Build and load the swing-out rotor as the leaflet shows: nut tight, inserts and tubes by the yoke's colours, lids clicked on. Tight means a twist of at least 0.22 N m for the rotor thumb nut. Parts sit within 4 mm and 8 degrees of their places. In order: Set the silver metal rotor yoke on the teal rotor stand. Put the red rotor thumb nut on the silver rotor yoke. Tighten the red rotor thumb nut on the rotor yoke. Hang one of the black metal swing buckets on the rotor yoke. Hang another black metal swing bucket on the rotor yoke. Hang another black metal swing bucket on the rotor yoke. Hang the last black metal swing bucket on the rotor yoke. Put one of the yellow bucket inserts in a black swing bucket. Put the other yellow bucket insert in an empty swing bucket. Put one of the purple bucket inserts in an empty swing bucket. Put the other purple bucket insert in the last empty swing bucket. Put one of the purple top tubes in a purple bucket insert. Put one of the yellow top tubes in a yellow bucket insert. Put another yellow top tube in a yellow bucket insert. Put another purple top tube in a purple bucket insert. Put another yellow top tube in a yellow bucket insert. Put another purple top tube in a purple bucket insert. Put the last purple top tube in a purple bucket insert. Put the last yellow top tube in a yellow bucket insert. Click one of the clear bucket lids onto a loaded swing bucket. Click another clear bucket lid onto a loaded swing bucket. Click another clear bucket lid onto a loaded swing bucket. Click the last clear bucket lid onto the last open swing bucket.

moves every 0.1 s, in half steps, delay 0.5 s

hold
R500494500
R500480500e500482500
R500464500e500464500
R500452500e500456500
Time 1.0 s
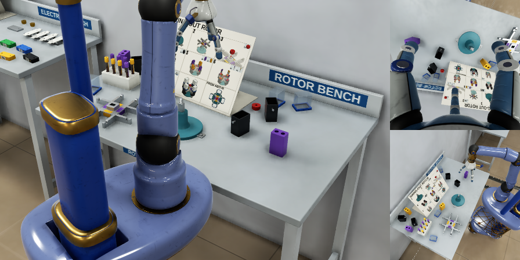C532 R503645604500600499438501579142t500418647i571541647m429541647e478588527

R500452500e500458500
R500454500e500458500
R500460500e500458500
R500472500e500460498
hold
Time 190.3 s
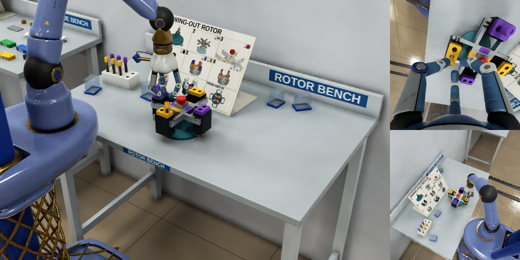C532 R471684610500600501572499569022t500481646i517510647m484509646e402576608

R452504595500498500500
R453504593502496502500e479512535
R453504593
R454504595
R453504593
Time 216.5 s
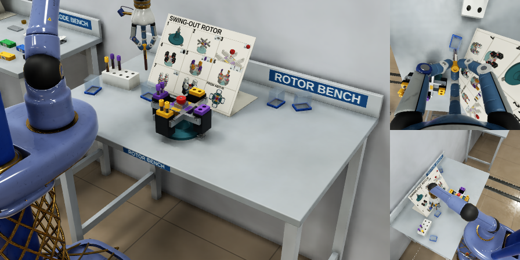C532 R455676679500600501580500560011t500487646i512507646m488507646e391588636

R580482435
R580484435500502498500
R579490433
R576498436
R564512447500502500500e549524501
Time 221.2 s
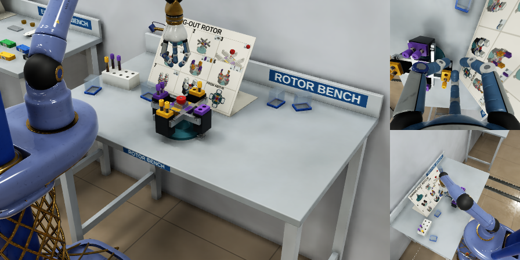C532 R478684663500600500582500557022t500481646i517510647m483509647e405594639

R426504572
R428504570502498502500e463516519
R428504572502498502500
R426504572
R426504570500498500500
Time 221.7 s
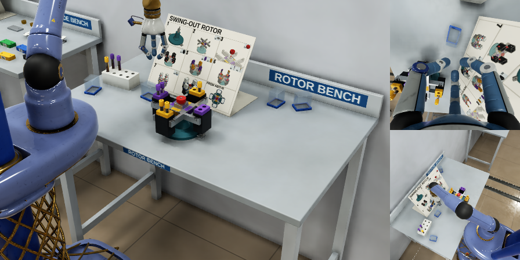C532 R456685685500600499581500559022t500481646i517510647m483509647e391595644

R428504570
R431508567502498502500
R443514556502498502500e478530521
R460516540
R477518524500498500500
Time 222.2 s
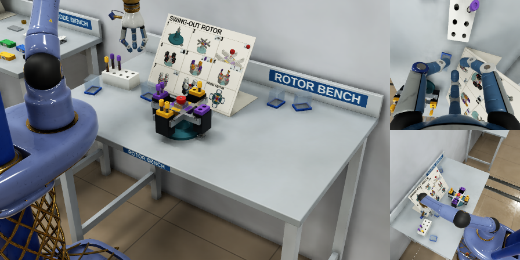C532 R436687705500600499580500560022t500481646i517510647m483509647e382600649

R490516510
R498510502
hold
hold
hold
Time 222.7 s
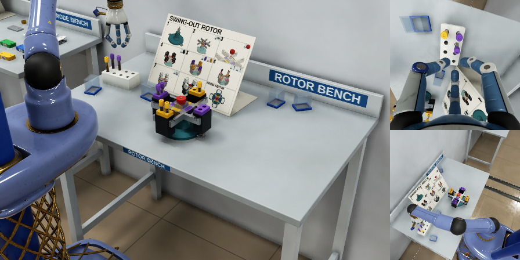C532 R420690720500600499579500561022t500481646i517510647m483509647e377608654

hold
R500508500
R500518500
R502532500
R502542500
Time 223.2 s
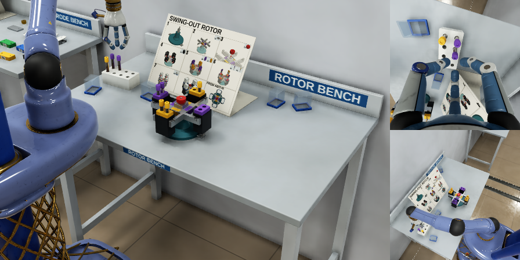C532 R420692721500600500579500562022t500481646i517510647m483509647e377608655

R500540500
R500532500502500500500
R500522498
R500514500
R500506500
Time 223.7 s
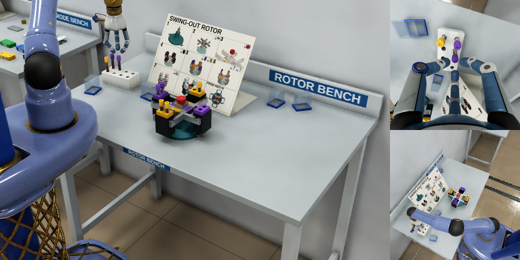C532 R420699721500600499579500562022t500481646i517510647m483509647e377611656

R500502500
hold
hold
Rt500505500i495497500m505497500
hold
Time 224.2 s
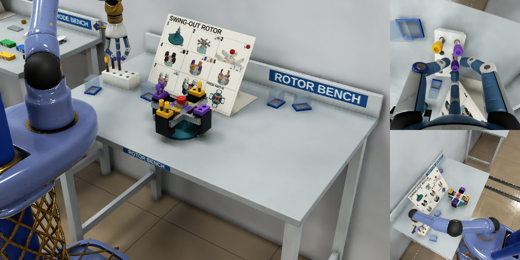C532 R420704721500600500579500562022t500481646i517510647m483509647e377612657

Rt500505500m505497500
Rt500505500i495497500m505497500
Rt500502499i497498498m504498498
Rt500505497i493495495m508496495
Rt500508496i489493493m511493493
Rt500508495m511494493
R500492500t500508496i489494494
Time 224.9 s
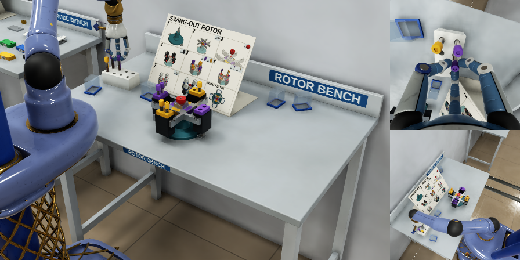C532 R420704721500600500579500562014t500485647i513508647m487507647e377612657

R500480500
R500460500
R500440498
R506432490e498474482
R517430478e501470477
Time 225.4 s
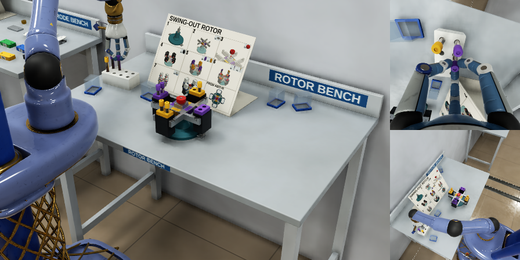C532 R420704721500600500579500562011t500486646i512507646m488506646e377612657

R532442458498498500500e508462472
R547460436e511456467
R559474423e514456464
R561482416500498500500e518460463
R563484416
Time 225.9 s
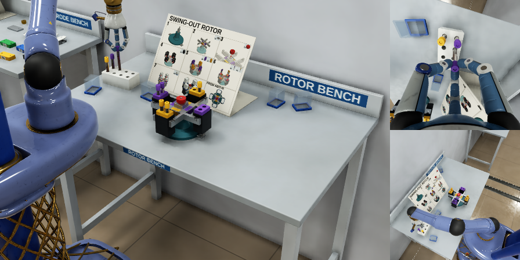C532 R421690719500600501579499562011t500486646i512507646m489506646e377605653

R563484414
R563486414498498498500
R563486416
R563486416
R563486414498498500500e525482474
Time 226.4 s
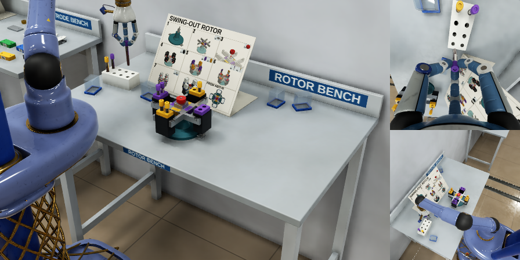C532 R435681700500600501578499563011t500486646i512507646m489506646e382593642

R563484414e525486476
R563484416498498498500e529486475
R563486416e530488477
R563484416500498500500e532490478
R565484414
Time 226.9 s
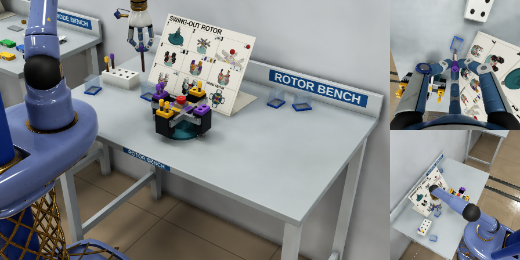C532 R450678679500600501577499564011t500486646i512507646m489506646e388587634

R563486414
R563486414498498498500
R563484416
R563484416
R563486414500498498500e543510492
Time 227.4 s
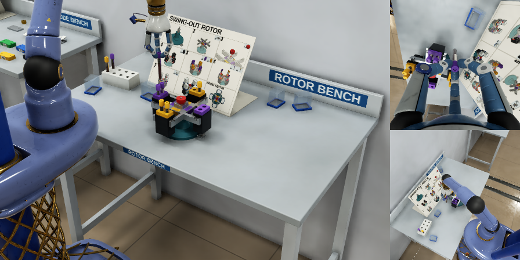C532 R467674655500600501576500565011t500486646i512507646m489506646e396583627

R563490414
R561494416
R557506424500498498500
R544522441
R528528461
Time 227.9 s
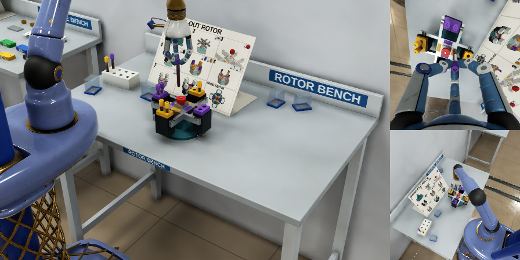C532 R485670632500600500575500566011t500486646i512507646m489506646e407583622

R513526483
R503518495
hold
hold
hold
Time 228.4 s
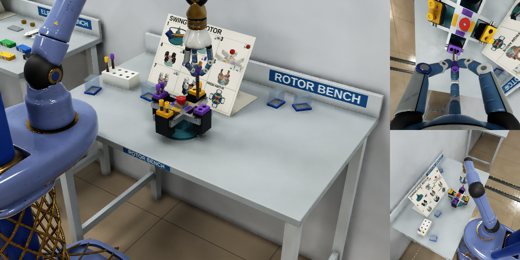C532 R500670611500600501574499568011t500486646i512507646m489506646e421587619

hold
hold
R498508498498500502500
R496516499
R498524500
R498530500i489495494m510494495
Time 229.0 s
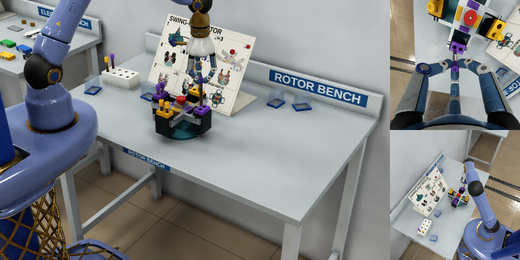C532 R502674608501600501574499568011t500486646i512507646m489506646e424589619

R498538500
R500544502e513516513
R500544500e514516515
R500542500
R500536498
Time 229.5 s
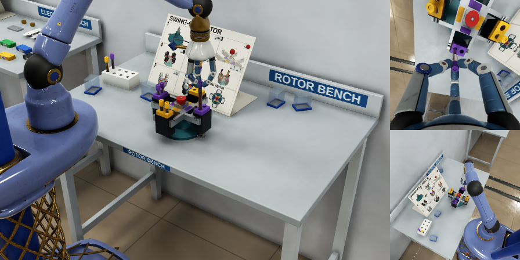C532 R501680608500600500574500568011t500486646i512507646m488506646e425590620

R500528500t500506497i492496496m508496496
R500520500t500502499i497498499m503499499
R500512500t500499500i501500500m499500500
R500506500t500499500i501501500m499501500
Rt500498500i502501500m499501500
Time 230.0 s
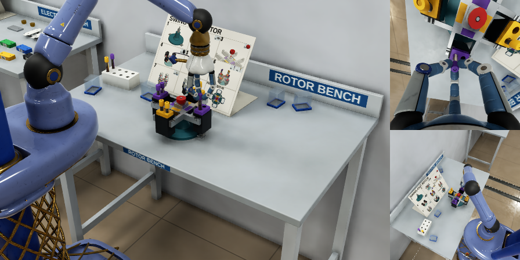C532 R501690608499600500574501568011t500486646i512507646m488506646e428593623

Rt500498500m498501500
Rt500497500i503502500m497501500
Rm497502500
Rt500498500
hold
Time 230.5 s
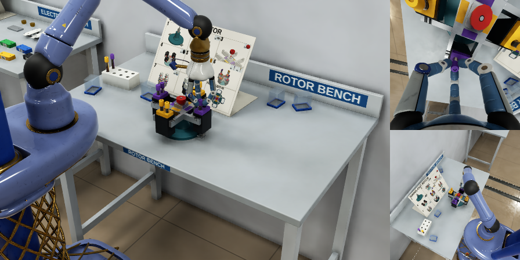C532 R501694608500600500574500568015t500484646i513508646m486507647e430595623

R500496500i501500500m499501500
R500484500
R497470505
R487454515500504500500
R473448533500506500500
R456464557500510500500
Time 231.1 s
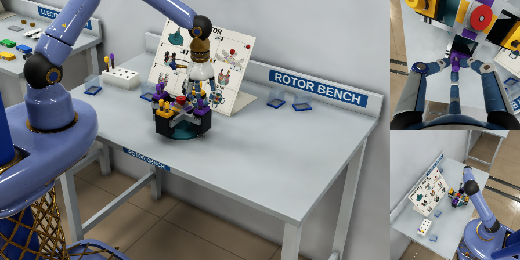C532 R501694608500600500574500568022t500481646i516510646m483509647e430595623

R443484574500514502500e442484523
R438496582500516502500t500499500e441490528
R438502582500516502500
R438504580500514502500
R438504580500514500500
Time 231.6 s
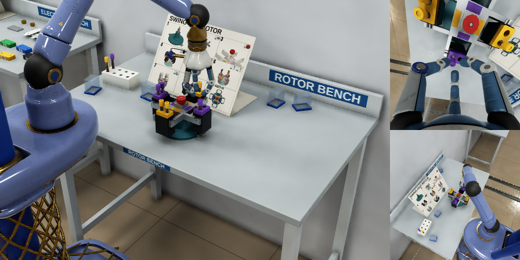C532 R497684614500600500576500565023t500481646i517510646m483510647e421589623

R438504582500514500500
R438504582500514502500e454504523
R438504582500516502500e454506525
R438504580500516502500e455506520
R438502580502514502500e457508520
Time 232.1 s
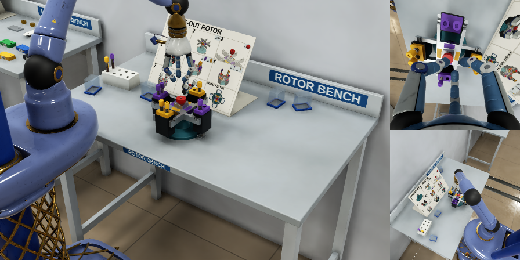C532 R482684634500600500584500555024t500480646i517510646m483510647e408587628

R438502580502514502500
R438504580500514500500
R438504580500514500500
R438504582500514502500
R438504582500516502500e463526527
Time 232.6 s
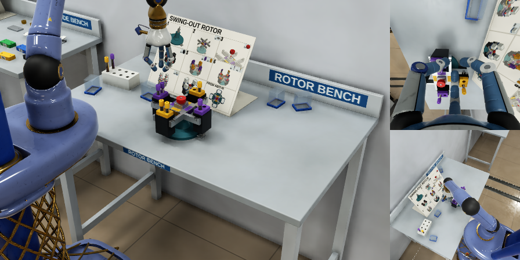C532 R465685656500600499591500542024t500480646i517510646m483510647e394587634

R438504582502516502500e463528527
R438504580502514500500
R438504580500514500500
R438504580502514502500
R438504580502516502500
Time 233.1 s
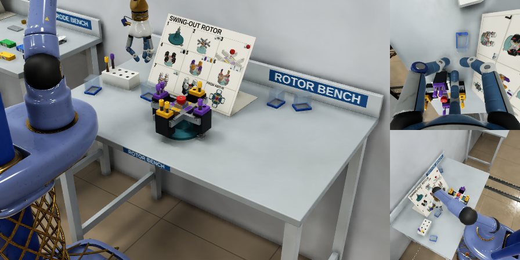C532 R446686681500600499596500527024t500480646i517510646m483510647e381593642

R438502580502516500500e478540530
R440504579500514500500e480544531
R445506574500512502500e488542529
R454512562502512502500
R465516545502512502500
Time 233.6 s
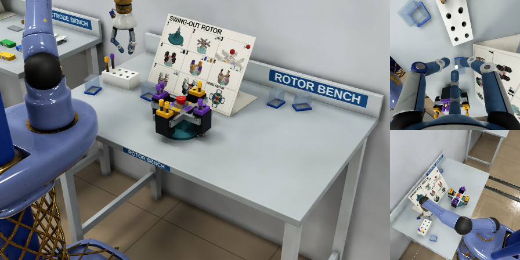C532 R429687703500600500599500513024t500480646i517510646m483510647e373601649

R479518525502508502500
R494516510
R500508502
hold
hold
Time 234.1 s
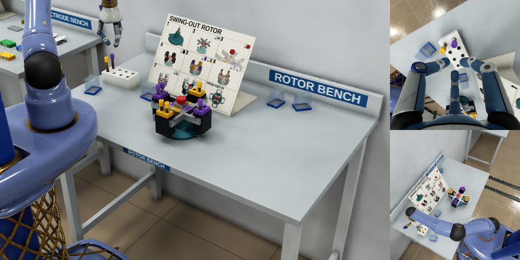C532 R414689723500600499600500500024t500480646i517510646m483510647e370613656

R500500500
hold
hold
hold
R502500500500502500500e511490495
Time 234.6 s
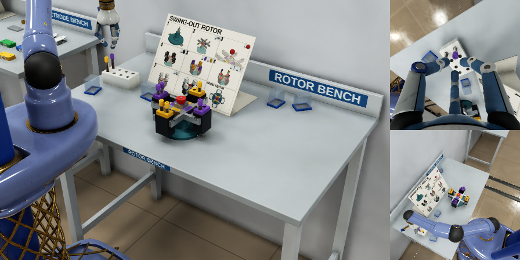C532 R413692725500600500600500497024t500480646i517510646m483510647e370614657

Re528476489
Re538468485
R500496500e542468484
Re544472484
Re544478486
Re544480486
Re546484487
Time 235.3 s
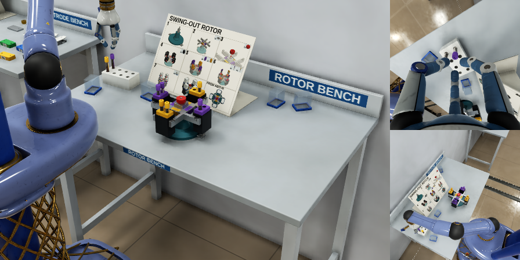C532 R413692725500600500600500496024t500480646i517510646m483510647e375610655

Re544488488
R500498500e533492491
hold
hold
hold
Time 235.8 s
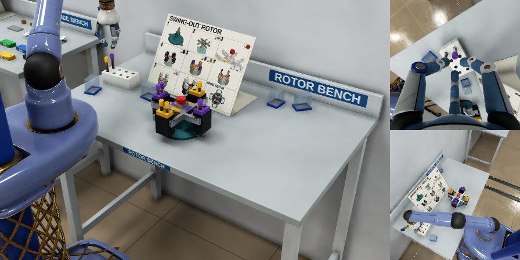C532 R413692725500600500600500497024t500480646i517510646m483510647e385604653

R500508500
R500518500
R500532500
R500542500
R500540500
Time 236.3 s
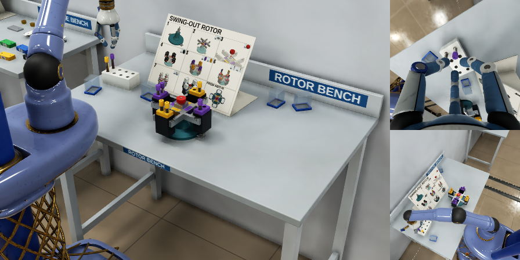C532 R413692725500600500600500497024t500480646i517510646m483510647e391603651

R500534500
R500524500
R500514500
hold
hold
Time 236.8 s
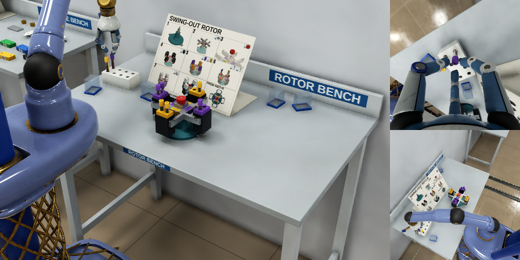C532 R413700725500600500600500497024t500480646i517510646m483510647e392605653

hold
R500500500t500504500i496498500m505497500
hold
Rt500504500i496498500m505497499
Rt500504500i496497500m506497499
Rt500504500i496497500
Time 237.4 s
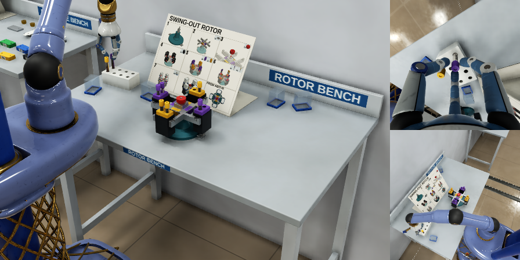C532 R413704725500600500600500497024t500480646i517510646m483510647e392607654

Rt500501500i498499499m502499499
Rt500503498i494497496m506497497
Rt500507496i490494494m510495494
R500492500t500508496i489494494m511494494
R500480500
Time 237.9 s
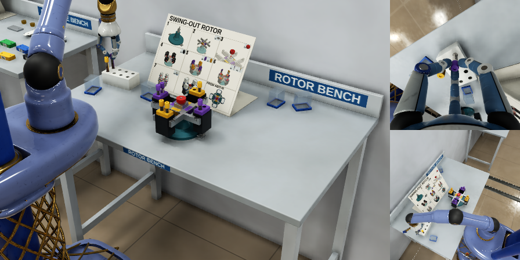C532 R413704725500600500600500497013t500485647i513507647m488507647e392607654

R500462500i489495494
R500444500
R506434492m509494494
R514432482
R530442462
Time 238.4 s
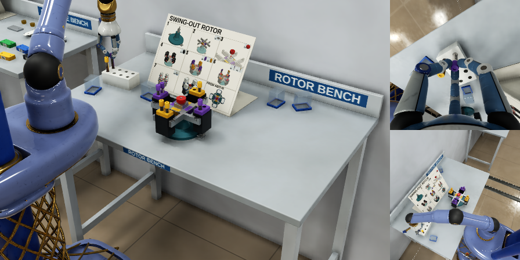C532 R413702725500600500600500497011t500485646i512507646m489506646e392606654

R547460444
R558472431
R563480424500502500500
R566484420
R566486420498502498500
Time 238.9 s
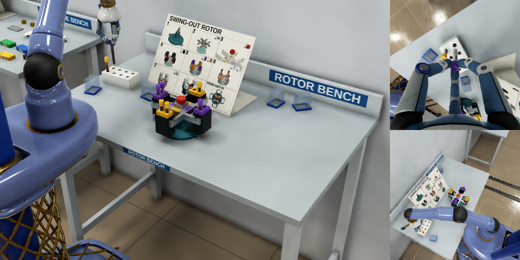C532 R416686721500600500600500497011t500485646i512507646m489506646e393598647

R565486424
R566486421
R566486421498502500500
R568486421
R566486421
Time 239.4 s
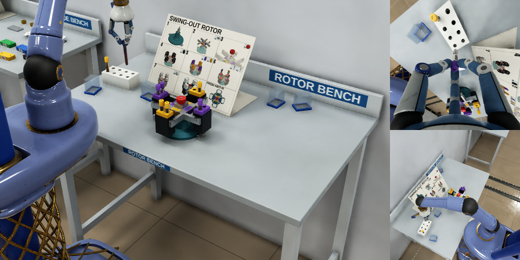C532 R433681700500600501600500495011t500485646i512507646m489506646e398587633

R566486421
R566486420500502498500
R566486421
R566486421498502500500
R566486421498502500500
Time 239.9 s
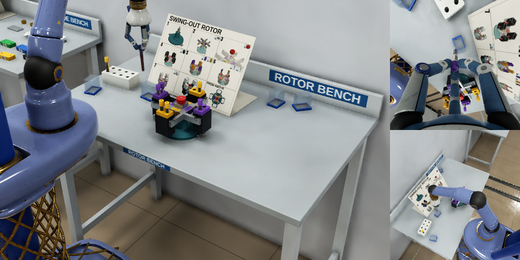C532 R451677679500600500600500494011t500485646i512507646m489506646e402581622

R566486421
R564486420
R566486421498502498500
R566486421
R564488422500502500500
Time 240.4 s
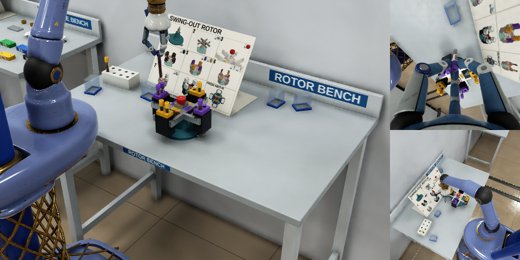C532 R469673657500600500600500493011t500485646i512507646m489506646e407579614

R566488421
R566490421498502500500
R565496424498502498500
R556508432500502498500
R545522445t500508496m509495496
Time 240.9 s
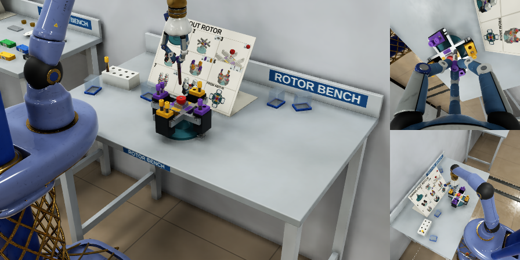C532 R485670637500600500600500492011t500485646i512507646m489506646e413580610

R529528465
R513526485
R503518495500502498500
hold
hold
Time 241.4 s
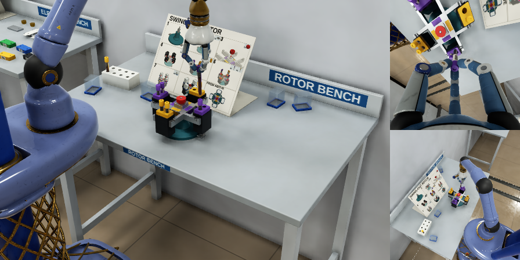C532 R503671615499600500599501490011t500485646i512507646m489506646e426585607

hold
hold
hold
R500508500
R500516498
R500524498
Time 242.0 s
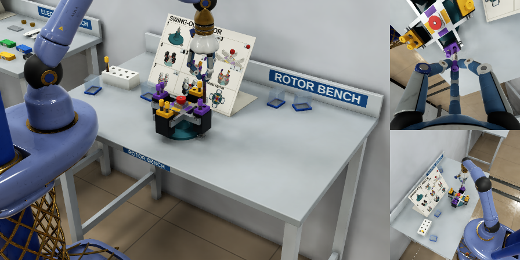C532 R505675613500600500599500489011t500486646i512507646m488506646e428586607

R500530500
R500538500
R500546500
R500544500500500498500
R500542500
R500534500
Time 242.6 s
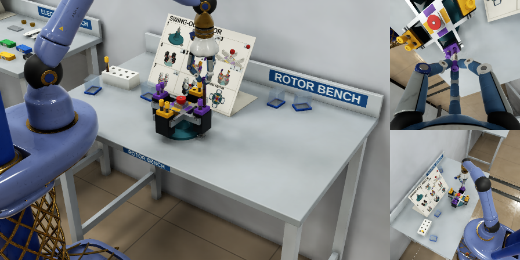C532 R505679613500600500599500489011t500486646i512507646m488506646e429587608

R500526500500500500500t500506497i493496496m507496496
R498518500t500502499i497498499m503498499
R500512500t500499500i501500500m499500500
R500506500t500499500i501501500m499501500
Rt500498500i501501500m498501500
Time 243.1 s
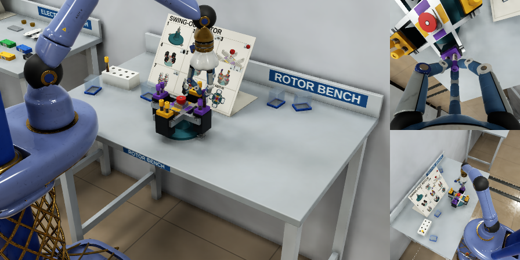C532 R505690613500600500599499489011t500486646i512507646m488506646e433590609

Rt500498500i502501500m498501500
R500498500t500497500i502501500m498501500
Rt500498500i503502500m497502500
Rm497502500
R500496500
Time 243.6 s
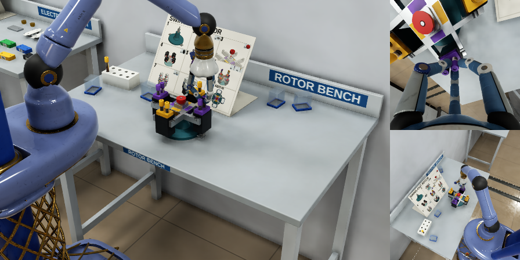C532 R505694613500600500599500489015t500484646i513508647m487507647e434591610

R500486500
R497470503t500499501
R484454518
R467448534
R449464555
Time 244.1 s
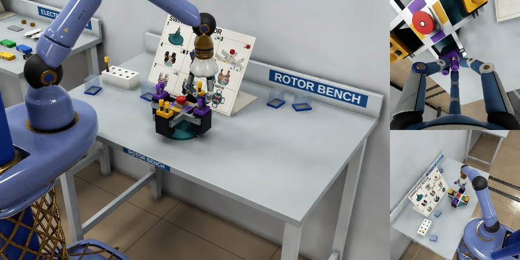C532 R505694613500600500599500489022t500481646i516510647m483509647e434591610

R434484570500502502500
R427498578
R427502578500502502500
R427504578500504502500
R429504576
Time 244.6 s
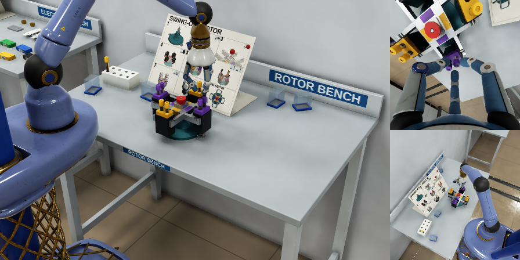C532 R500684618501600500599499489023t500480647i517510647m483509647e425585610

R427504578
R427504578500502502500
R425504578
R427502578500502500500
R427502578
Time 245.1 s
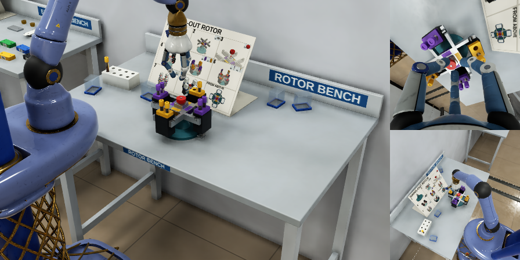C532 R480684640501600500599499487023t500480647i517510647m483509647e413581614

R427504576502502502500
R427504578
R429504577500502502500
R427504576500502502500
R427504576
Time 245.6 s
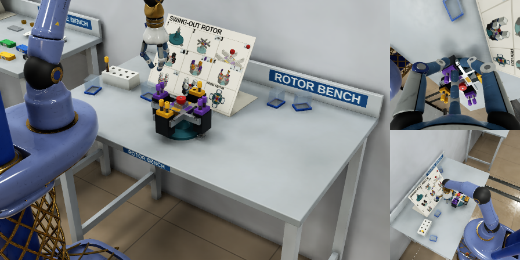C532 R460685661501600499599499485023t500480647i517510647m483509647e404580618

R427504576502502500500
R427504576500504500500
R427504578
R429504577502502502500e470526542
R429504576
